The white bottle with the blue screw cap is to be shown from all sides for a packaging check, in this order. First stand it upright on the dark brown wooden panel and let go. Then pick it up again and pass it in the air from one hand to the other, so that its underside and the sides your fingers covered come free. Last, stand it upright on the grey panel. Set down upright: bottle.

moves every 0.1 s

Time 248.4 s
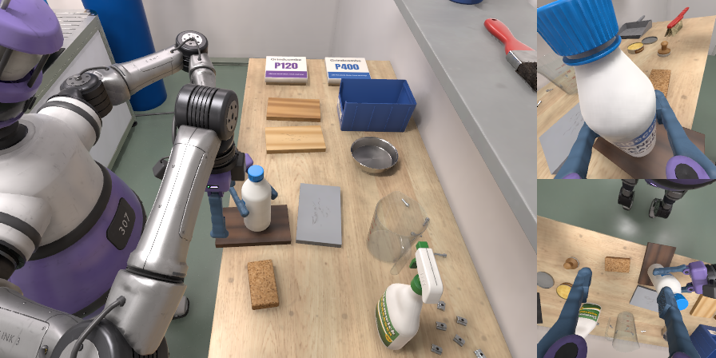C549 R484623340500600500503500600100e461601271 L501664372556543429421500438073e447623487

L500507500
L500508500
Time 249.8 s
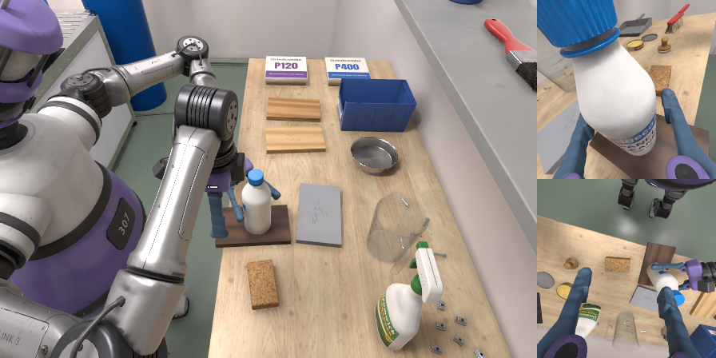C549 R484623340500600500503500600100e461601271 L501668373556542429421500438100e447627487

L493496508499500499500
L490495513498500499500
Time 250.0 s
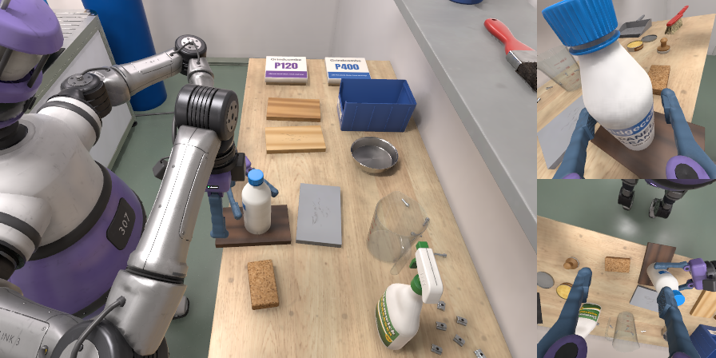C549 R484623340500600500503500600100e461601271 L499667375556541428421500438100e445627488

L486493517498500499500
L485492519498500498500
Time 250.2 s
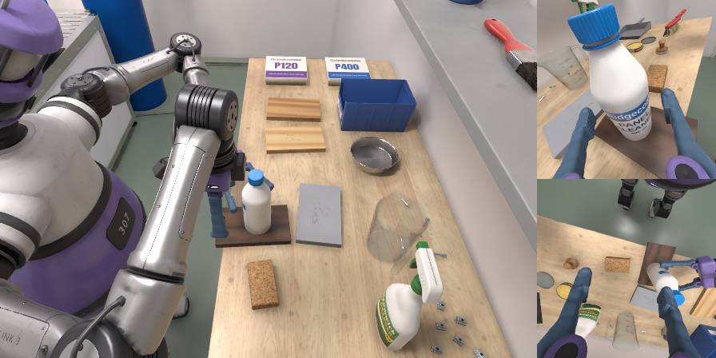C549 R484623340500600500503500600100e461601271 L496665379557539428421500438100e441627492

L486493518497500498500
L488495515
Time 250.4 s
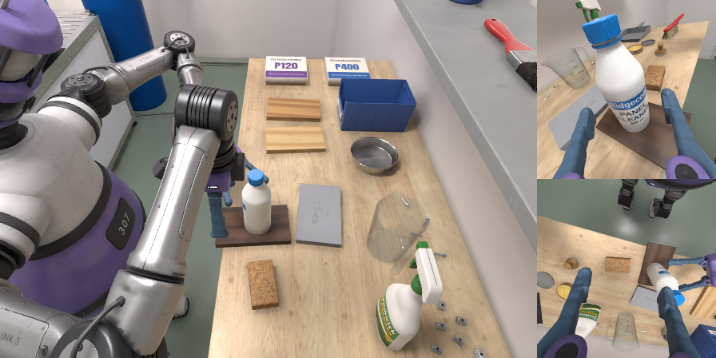C549 R484623340500600500503500600100e461601271 L492664383558537427422500438100e435627496

L492497510499500499500
L496498505
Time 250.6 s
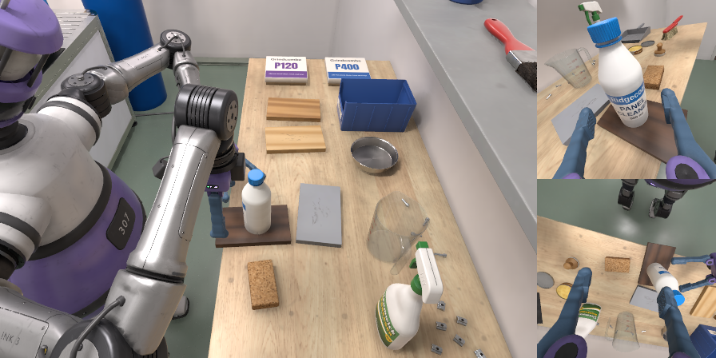C549 R484623340500600500503500600100e461601271 L491663385558536427422500438100e432627498

hold
L500500500
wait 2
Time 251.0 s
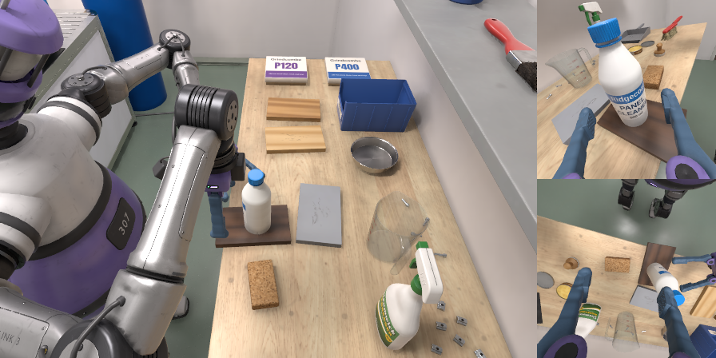C549 R484623340500600500503500600100e461601271 L491663385558536427422500438100e431627499

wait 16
L501500498
L504500495
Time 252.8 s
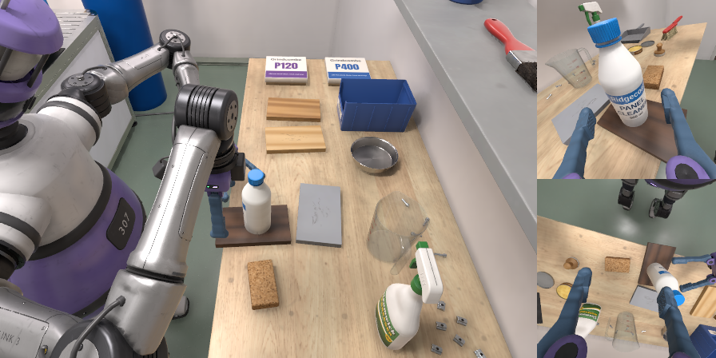C549 R484623340500600500503500600100e461601271 L491663384558536427422500438100e431627499

L507500491
L510501488
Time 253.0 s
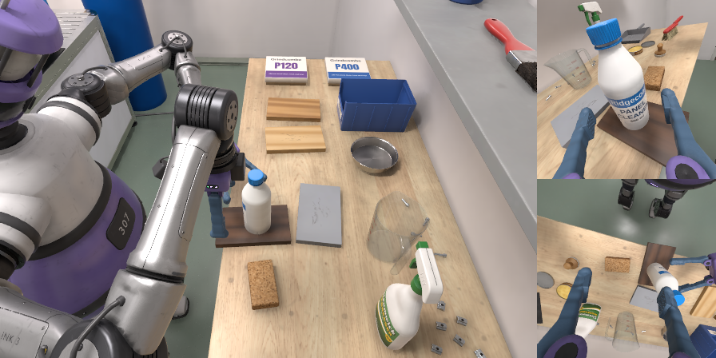C549 R484623340500600500503500600100e461601271 L493663383558536427422500438100e434628497

L512501485
L513500484
